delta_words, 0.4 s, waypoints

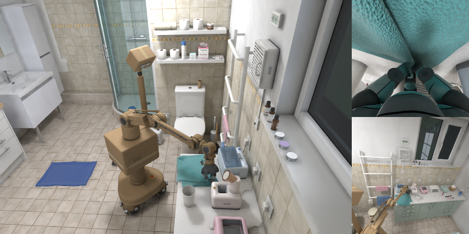R 180 1133 1005, 4 91 -41, 99 -7 -7, 2, tips 0 -9 119, 12 7 121, -10 6 120. Camera 1164, -2 54 84, 100 4 0

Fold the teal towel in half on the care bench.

R left 12 down 7 near 2 tipaway 1 cw 1 tipright 1 open 7t500521483i474485474m524486475
